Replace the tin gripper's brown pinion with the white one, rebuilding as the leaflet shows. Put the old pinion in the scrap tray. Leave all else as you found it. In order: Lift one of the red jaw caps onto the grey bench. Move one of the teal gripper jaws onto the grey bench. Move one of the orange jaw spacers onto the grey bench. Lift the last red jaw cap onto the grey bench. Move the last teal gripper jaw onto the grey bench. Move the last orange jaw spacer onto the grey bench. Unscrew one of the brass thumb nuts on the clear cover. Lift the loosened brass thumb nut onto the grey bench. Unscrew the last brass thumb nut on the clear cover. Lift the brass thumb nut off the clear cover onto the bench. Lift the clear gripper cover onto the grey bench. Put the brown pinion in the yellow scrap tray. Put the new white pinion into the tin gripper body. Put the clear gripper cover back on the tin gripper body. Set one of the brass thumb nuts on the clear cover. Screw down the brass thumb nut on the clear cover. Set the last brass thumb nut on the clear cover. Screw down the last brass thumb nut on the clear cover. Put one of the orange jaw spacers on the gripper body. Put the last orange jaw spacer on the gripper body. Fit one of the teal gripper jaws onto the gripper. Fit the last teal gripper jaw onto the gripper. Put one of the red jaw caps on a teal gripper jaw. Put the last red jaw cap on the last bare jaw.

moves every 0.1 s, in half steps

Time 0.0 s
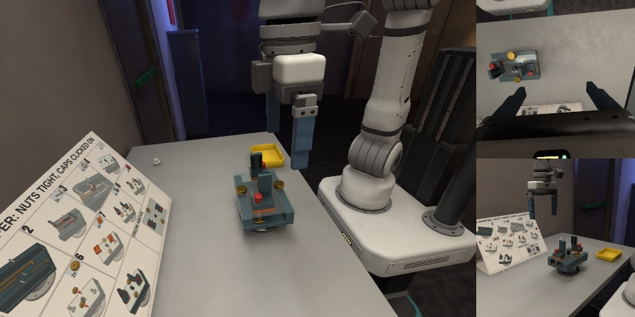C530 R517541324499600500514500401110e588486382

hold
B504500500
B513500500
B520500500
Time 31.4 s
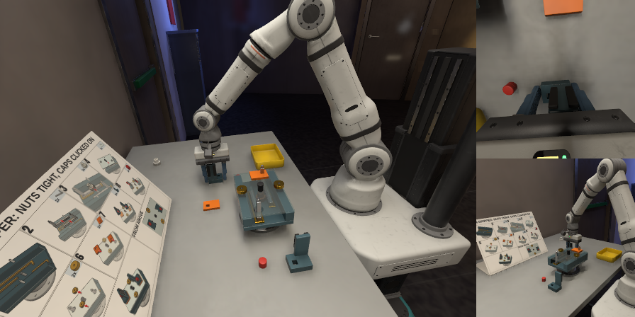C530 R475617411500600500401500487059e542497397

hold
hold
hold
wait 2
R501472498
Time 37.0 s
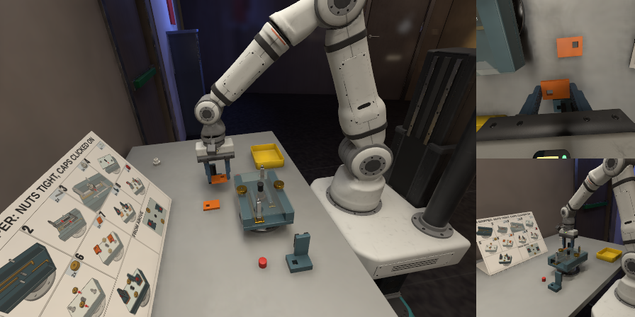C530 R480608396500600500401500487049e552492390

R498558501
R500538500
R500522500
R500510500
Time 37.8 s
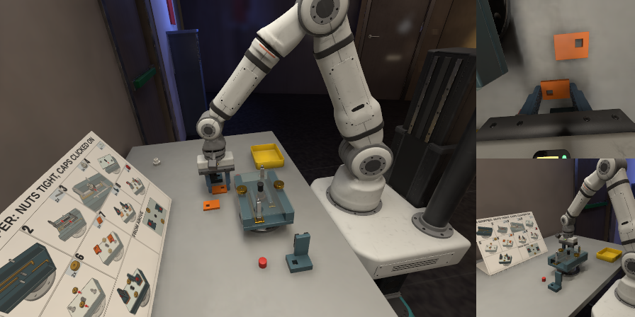C530 R479618396500600500401500487050e546495391

hold
R500500500
hold
hold
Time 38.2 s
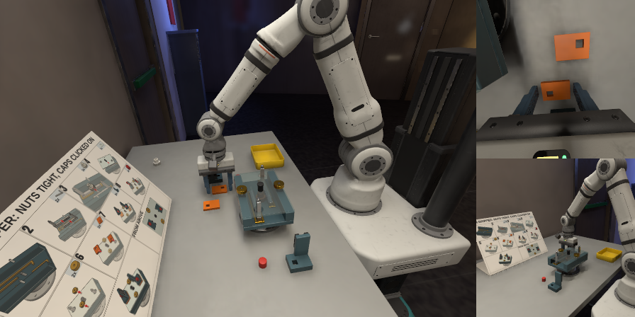C530 R479618396500600500401500487063e545495391

R500472500
R502442499500500500476
R510418495500506500500
R518406489500512500500
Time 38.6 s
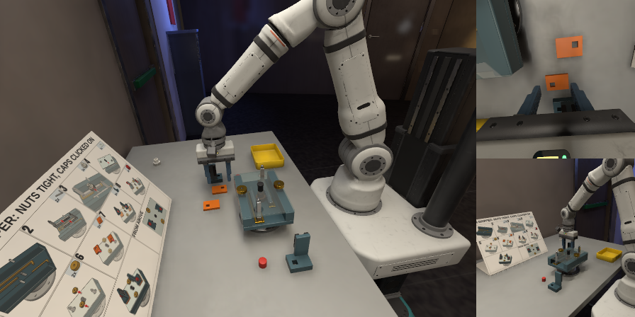C530 R481605395500600500401500490048e553492390

R528404481501522498500
R539406474501530498500
R549414469500538500500
R559422463498546499500
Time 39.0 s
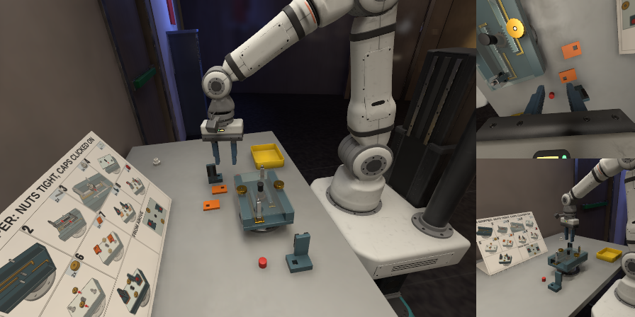C530 R490586389499600501401499514039e571487388

R567432457498552499500
R570442454501554498500
R577452450501554498500
R582462447501554498500
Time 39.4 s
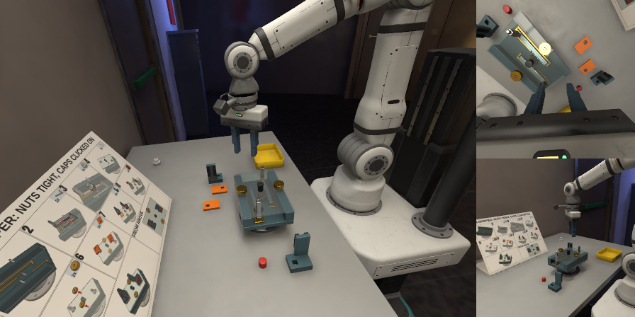C530 R505574379500600501414499551039e590486388

R585474446499552498500
R582488447499550498500
R569518456500544500500
R551548467500536500500
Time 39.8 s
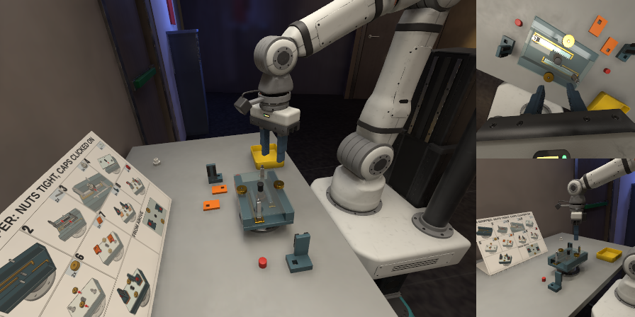C530 R521574368499600501437499578039e605487392

R529576479499526498500
R513590491499516498500
R505580497
R502556499500502500500
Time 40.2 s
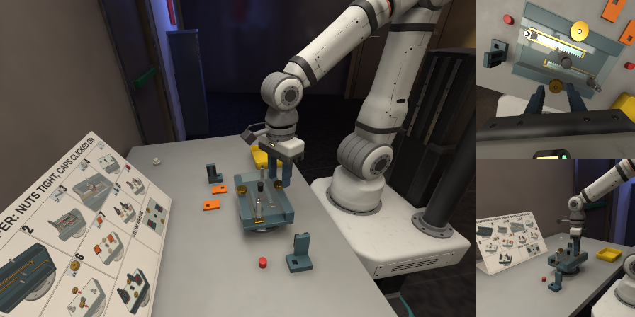C530 R524591366501600500445500584039e600486392

R500528500
hold
R500500500
hold
R500500500499500502461
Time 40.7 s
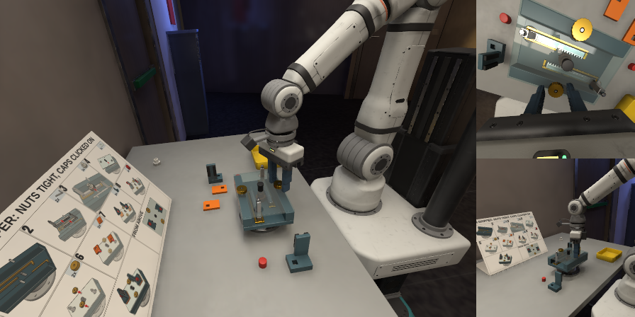C530 R524593366500600500445500584039e598486391

hold
R502500501500500500500
R500500500
hold
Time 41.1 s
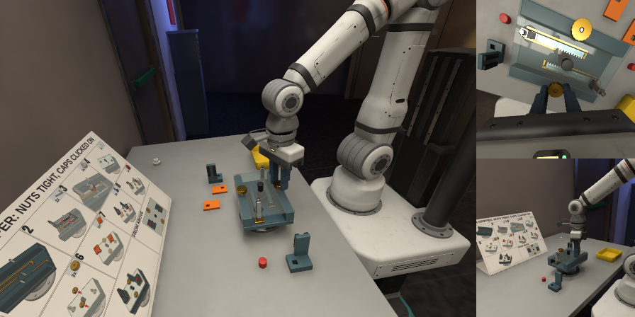C530 R524593367500600500445500584026e598486391

hold
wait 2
R500500500498450499500
R500500500498402499500
R500500500498382499500
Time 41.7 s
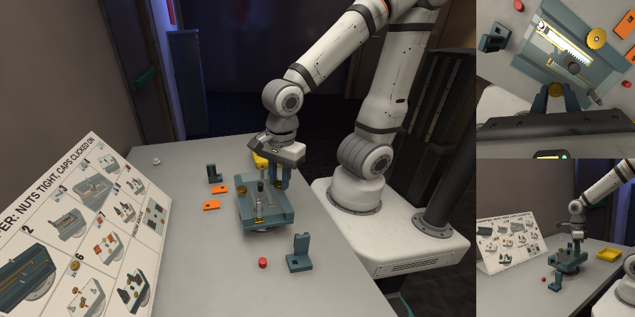C530 R524593367500600500420500560026e598486391

R500500500498382499500
R500500500498382499500
R500500500500380500500
R500500500500380500500
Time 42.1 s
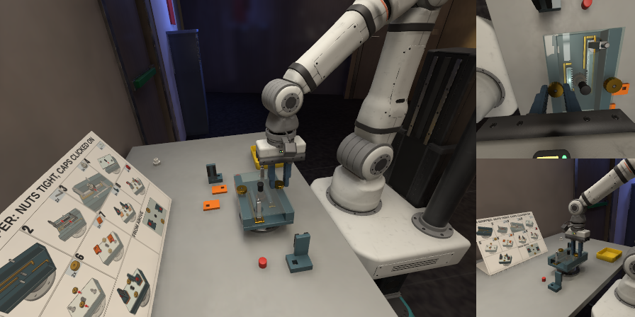C530 R523593367500600500403500476026e598486391

R500500500500380500500
R498500499500380500500
R498500499500380500500
R498500499500382500500
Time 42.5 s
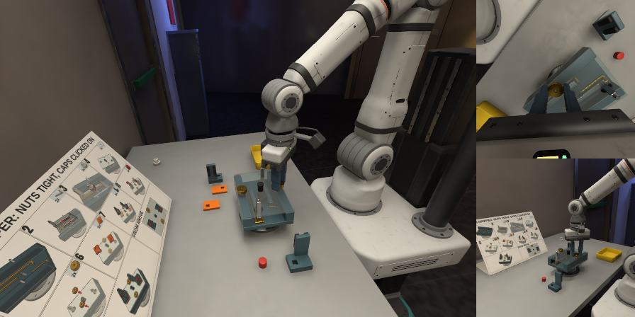C530 R523593367500600500457500409026e598486391

R498500499500382500500
R499500498498380499500
R501500498498380499500
R501500498498380499500
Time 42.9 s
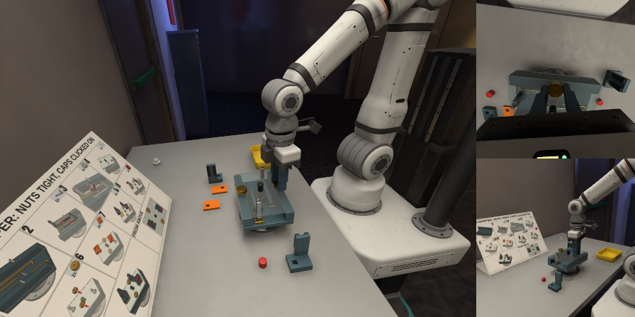C530 R523593366500600500543500410026e598486391

R501500498498380499500
R501500498498382499500
R501500498498382499500
R501500498498380499500
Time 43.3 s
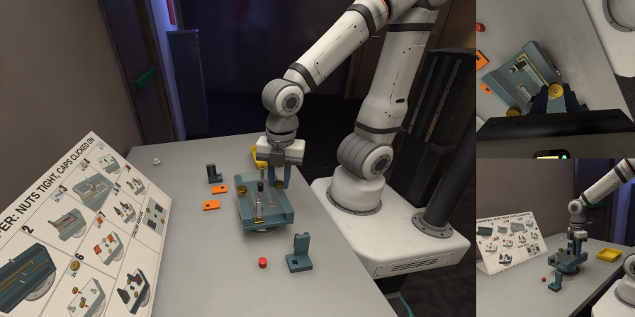C530 R523593366500600500597501476026e598486391

R501500498498380499500
R501500498498380499500
R502500499500380500500
R502500499500382500500
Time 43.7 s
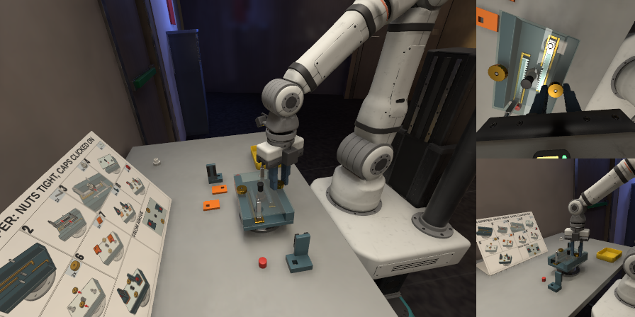C530 R524593366500600500580500560026e599486391

R502500501498382499500
R502500501498380499500
R502500501500388500515
R502500501500430500512
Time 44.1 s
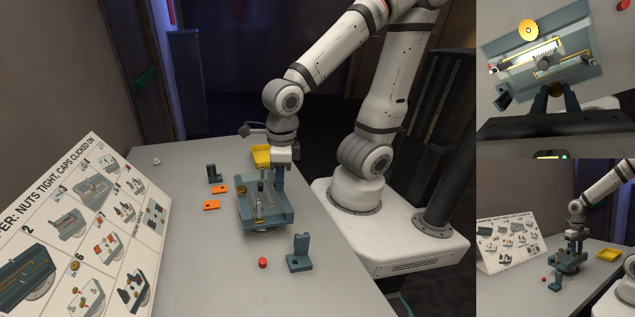C530 R524593366500600500506500600026e599486391

R502500501498474499500
R500500500
hold
hold
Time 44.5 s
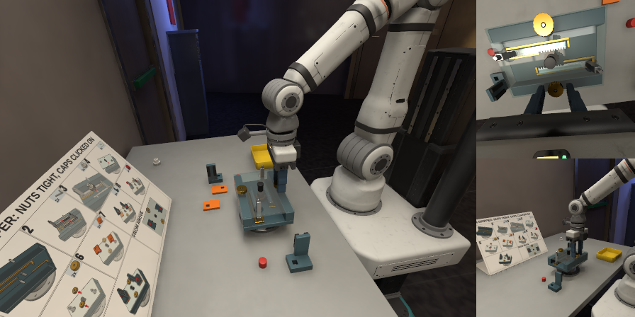C530 R524593366500600499494501600038e599486391

hold
R498500499502550501500
R498500499502598499500
R498500499500618500500
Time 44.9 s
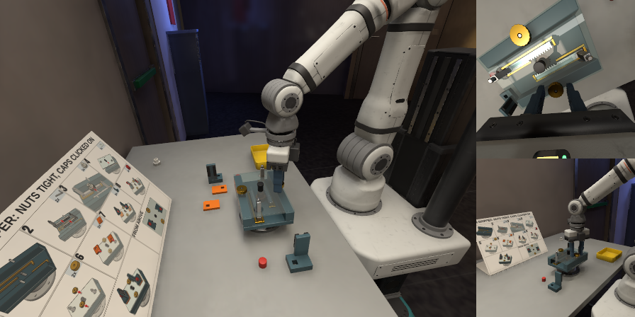C530 R523593366500600500539500592038e598486391

R498500499500620500500
R500498500500620500500
R500500500500618500500
R500500500500618500500
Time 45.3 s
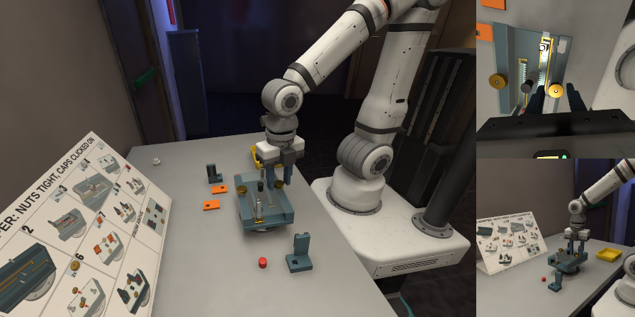C530 R523593366500600499596501528038e598486391

R500500500501620498500
R500500500501620498500
R500500500502618499500
R500498500502618501500
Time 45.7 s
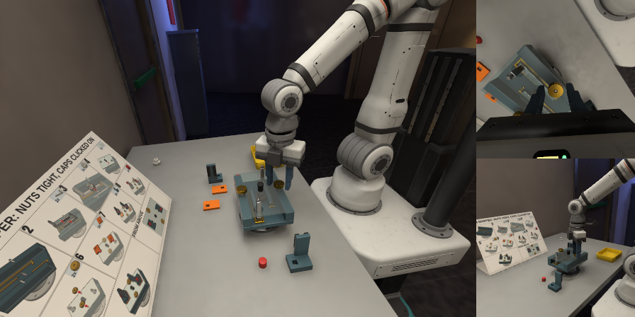C530 R523593366500600500582500443038e598486391

R500500500500620500500
R500500500500620500500
R500500500500618500500
R500500500500618500500
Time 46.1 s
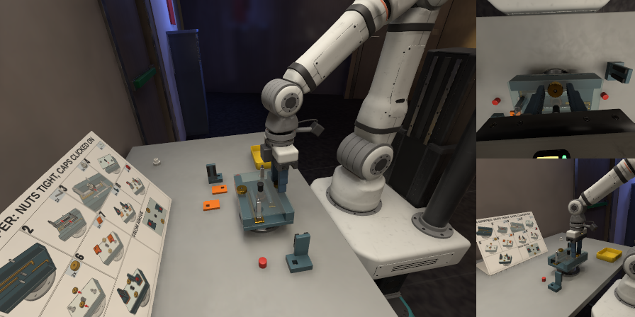C530 R523593366500600500508500400038e598486391

R502500501500620500500
R500500500501620498500
R500500500501618498500
R500500500500618500500
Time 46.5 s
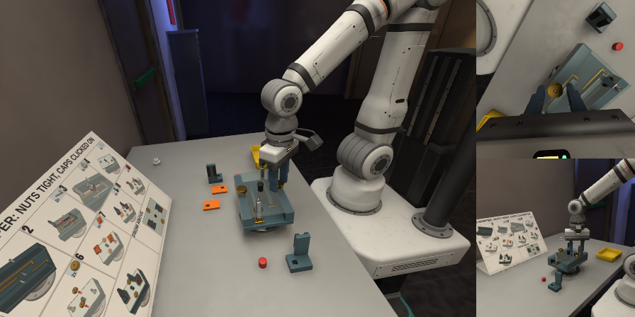C530 R523593366500600500428500431038e598486391

R500498500502620501500
R500498500502620501500
R500500500500610500461
R500500500500570500500
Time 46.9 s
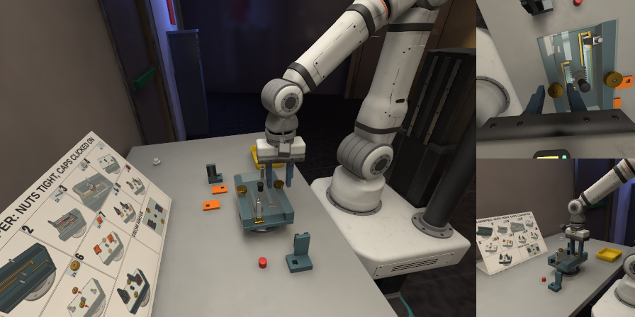C530 R523593366500600500400500506038e598486391

R500500500500526500500
hold
hold
hold
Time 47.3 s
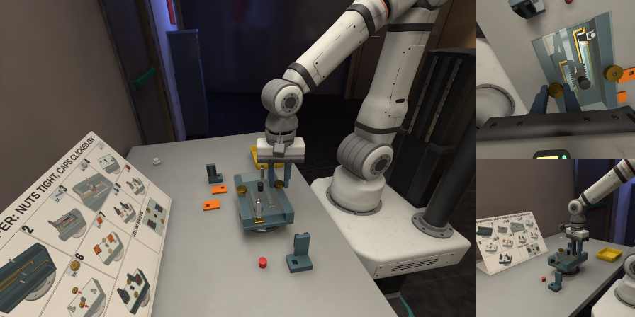C530 R523593366500600500401500511026e598486391

R500500500500492500500
R500500500500450500500
R500500500500406500500
R500500500500386500500
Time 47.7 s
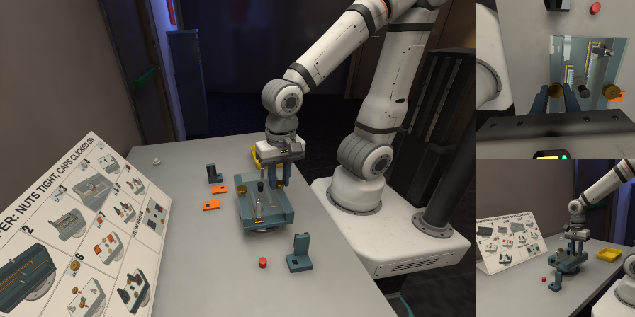C530 R523593366500600500406500465026e598486391

R500500500498382499500
R498500499498380499500
R498500499498380499500
R498500499498382499500
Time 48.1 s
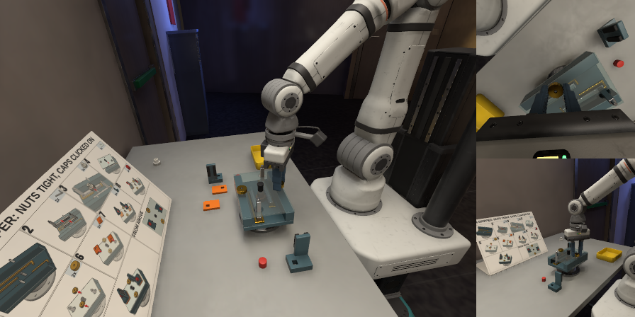C530 R524593366500600500468500405026e598486391

R498500499498382501500
R498500499498380501500
R498500499498380501500
R498500499498380499500
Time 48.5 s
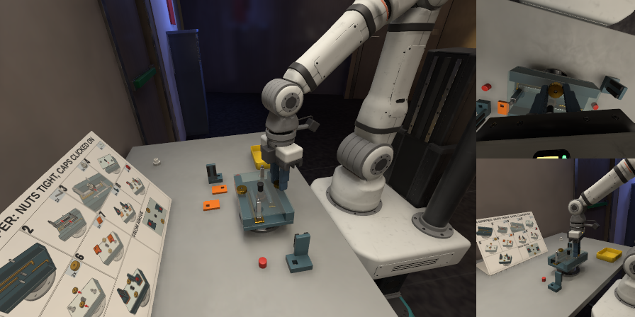C530 R523593367500600500553500415026e598486391

R498500499498382499500
R498500499498382499500
R498500499498380499500
R498500499498380499500
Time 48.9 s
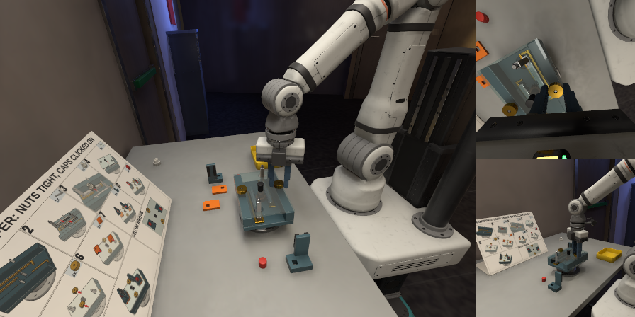C530 R523593367500600500599500488026e598486391

R498500499498382499500
R498500499498382499500
R500500500498380499500
R500500500500380500500
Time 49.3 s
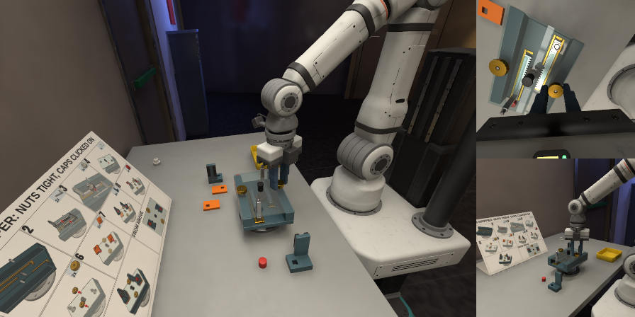C530 R523593367500600500573500569026e598486391

R500500500500380500500
R500500500498382499500
R500500500498390499514
R500500500498430499513
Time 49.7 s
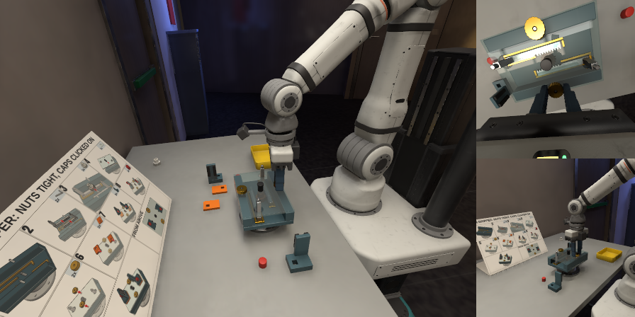C530 R523593366500600500500500600031e598486391

R500500500498474501500
hold
R500498500500500500500
hold
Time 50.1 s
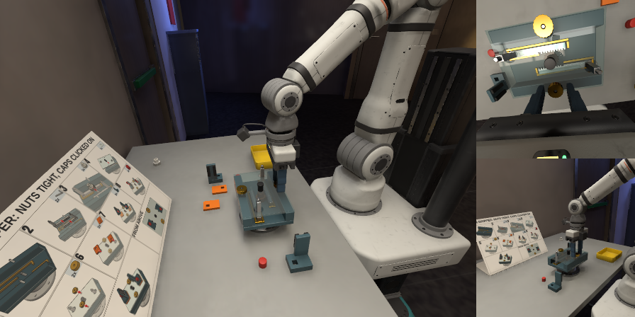C530 R523593366500600500495500600039e598486391

hold
hold
R500500500500550500500
R500500500500598500500
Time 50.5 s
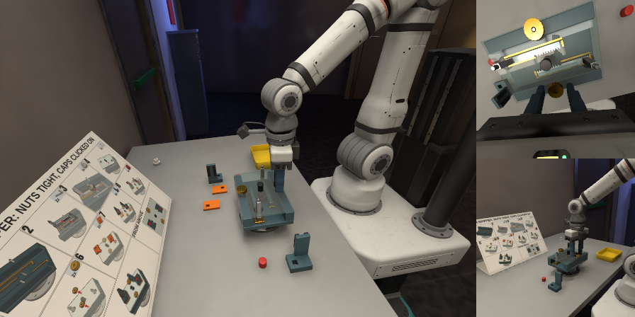C530 R523593366500600500519500598039e598486391

R500500500502618501500
R500500500502618501500
R500500500500618500500
R500500500500620500500
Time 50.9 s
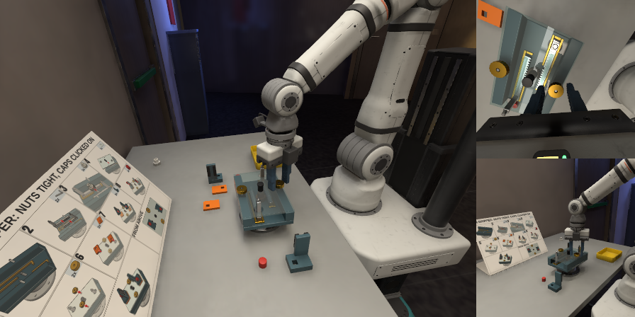C530 R523593366500600500588500548039e599486391

R500500500501620498500
R500500500501618498500
R500500500500618500500
R500500500502620501500
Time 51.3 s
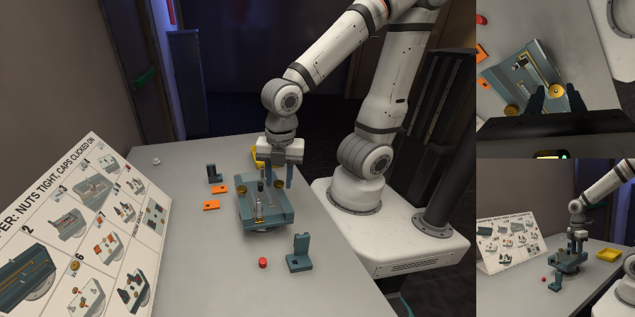C530 R523593366500600500593500462039e598486391

R500500500502620501500
R500500500500618500500
R500500500500618500500
R500500500500620500500
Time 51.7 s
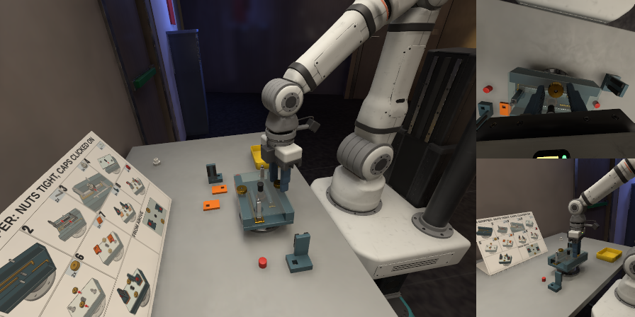C530 R523593367500600500530500404039e598486391

R500500500500620500500
R500498500500620500500
R500498500500618500500
R500500500500618500500
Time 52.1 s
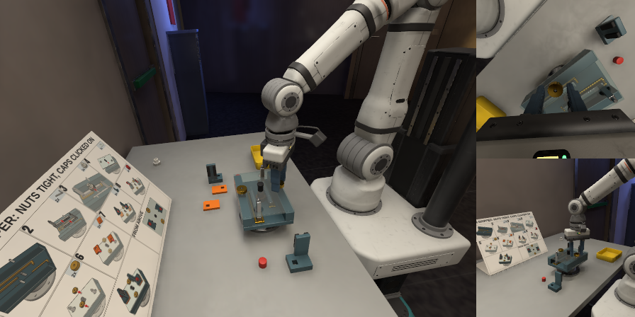C530 R523593366500600500445500417039e599486391

R502500501500620500500
R500500500501620498500
R500500500500618500500
R500500500500610500461
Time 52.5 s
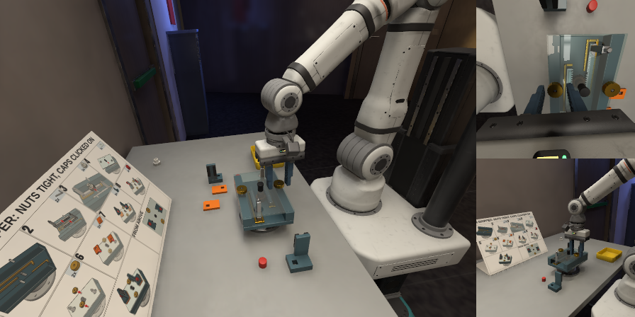C530 R523593367500600500401500489039e598486391

R500500500500570500500
R500500500500526500500
hold
hold
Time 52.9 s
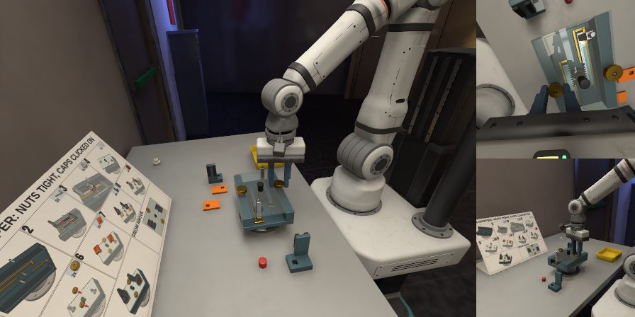C530 R523593366500600500401500511026e598486391

hold
R500498500500492500500
R500498500500450500500
R500498500500406500500
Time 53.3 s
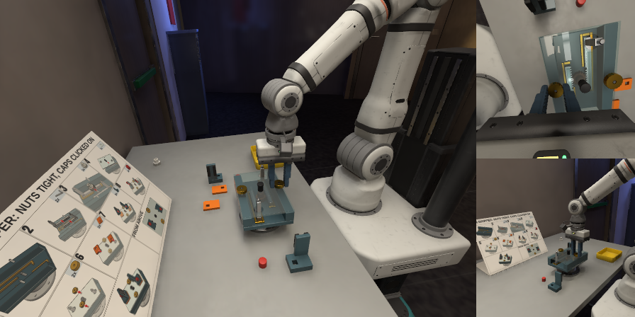C530 R523593367500600500401500486026e598486391

R500498500500386500500
R500498500500382500500
R500498500498380499500
R500498500498380499500
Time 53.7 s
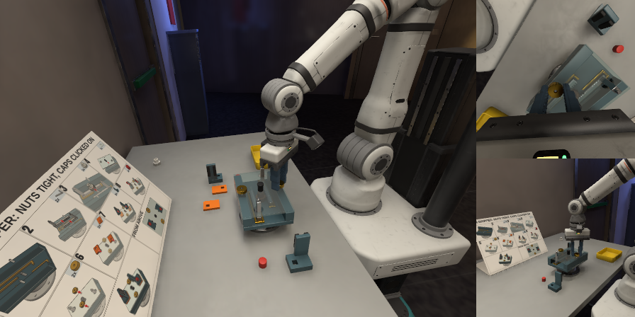C530 R523593366500600500448500415026e598486391

R500498500498382499500
R500498500500382500500
R500498500498380499500
R500498500498380499500
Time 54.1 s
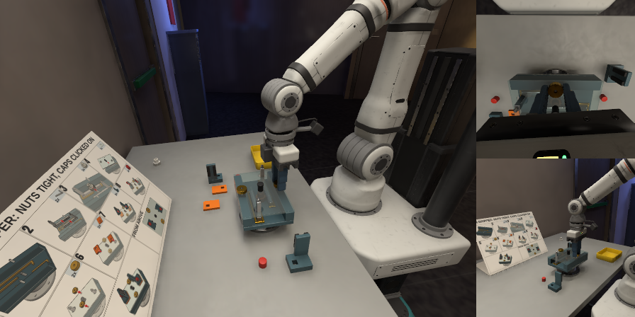C530 R523593366500600500533500406026e598486391

R500498500498382501500
R500498500498382501500
R500498500498380499500
R500498500500380500500
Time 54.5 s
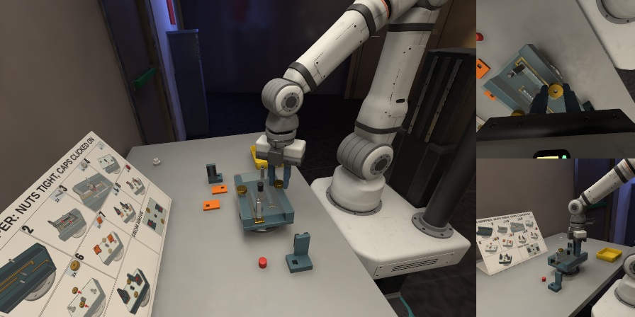C530 R523593366500600500594500466026e599486391

R500498500500380500500
R500498500498380499500
R500498500498382499500
R500498500500382500500
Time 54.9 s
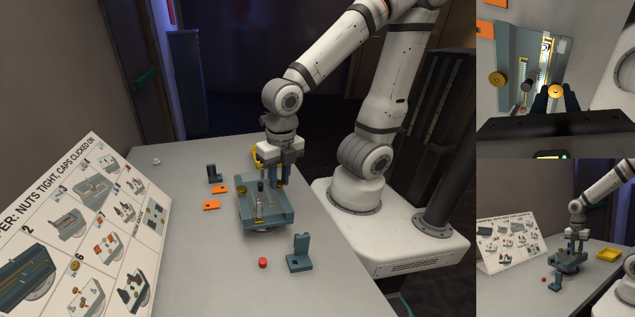C530 R523593366500600500586500551026e599486391

R500498500500380500500
R500498500498380499500
R500498500498380499500
R500498500500390500515
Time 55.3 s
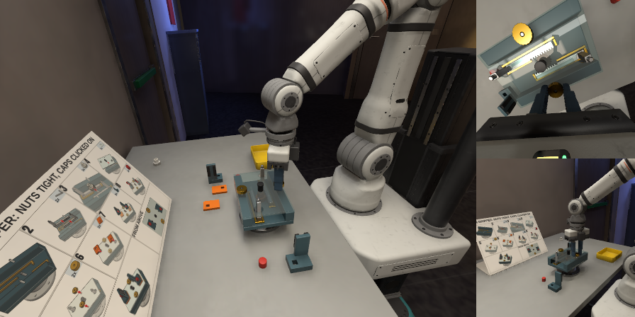C530 R523593366500600500515500599026e598486391

R500498500500430500513
R500498500498474499500
R500500500
hold
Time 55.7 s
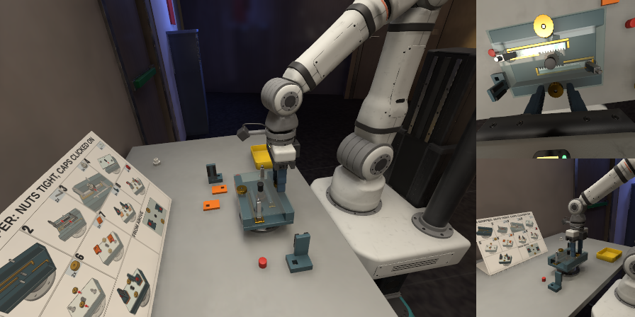C530 R523593366500600500495500600039e598486391

hold
hold
R500500500502548501500
R500500500502598501500
R500500500500618500500
